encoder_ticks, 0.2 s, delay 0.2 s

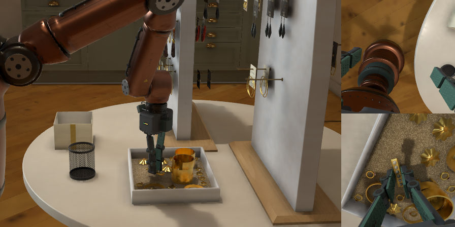R joints 6 122 -54 129 89 -31 -21, 276 -596 51, -1 0 -100, 71 -70 -1, 15. L joints 81 22 -50 119 90 -115 110, 427 -70 270, 0 0 -100, 0 -100 0, 138. Torso joints 358. Camera -1222 -460 749, 94 -11 -33, -11 -99 3
2120,3431,1428,3510,3061,1692,1805,15,2972,2294,1484,3405,3072,743,3301,138,358

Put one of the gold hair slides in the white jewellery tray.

2101,3395,1421,3499,2984,1702,1858,29,2972,2293,1484,3405,3072,743,3301,138,358
